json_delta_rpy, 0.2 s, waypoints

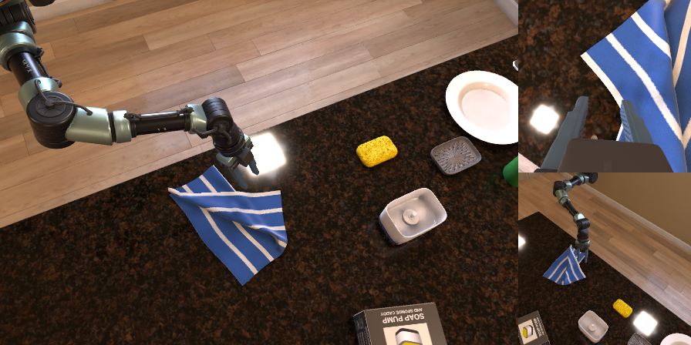R 632 -39 986, 33 1 -94, -30 -95 -11, 36. Camera 749 -486 1941, -9 44 -89, 94 33 7

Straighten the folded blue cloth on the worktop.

{"arm": {"position": {"x": 44.5, "y": 16.5, "z": -18.7}, "rotation": {"roll": -5.0, "pitch": 0.2, "yaw": 3.9}}}
